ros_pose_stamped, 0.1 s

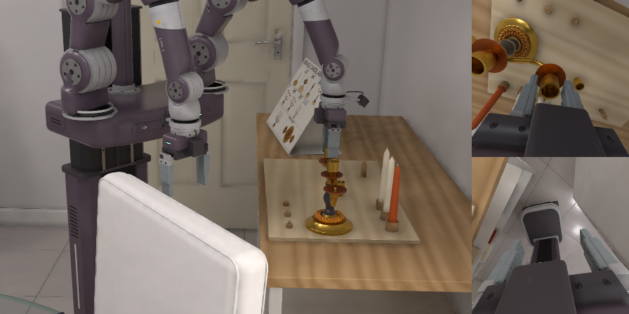R 327 -123 196, 0 0 -100, 0 -100 0, 94. L 380 347 186, 0 0 -100, -79 61 0, 41. Base. Camera 1423 -1092 751, -66 68 -32, 71 70 2
right_pose: {position: {x: 0.3274, y: -0.1227, z: 0.1962}, orientation: {x: 1.000, y: 0.000, z: -0.001, w: 0.000}}
right_gripper: {position: 0.0940}
left_pose: {position: {x: 0.3799, y: 0.3471, z: 0.1864}, orientation: {x: 0.442, y: -0.897, z: 0.000, w: 0.002}}
left_gripper: {position: 0.0411}
base: {forward: 0.0000, left: 0.0000, turn_left: 0.000}

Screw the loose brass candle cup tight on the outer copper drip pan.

right_pose: {position: {x: 0.3275, y: -0.1228, z: 0.1963}, orientation: {x: 1.000, y: 0.000, z: -0.001, w: 0.000}}
left_pose: {position: {x: 0.3798, y: 0.3472, z: 0.1865}, orientation: {x: 0.439, y: -0.899, z: 0.001, w: 0.002}}
left_gripper: {position: 0.0381}
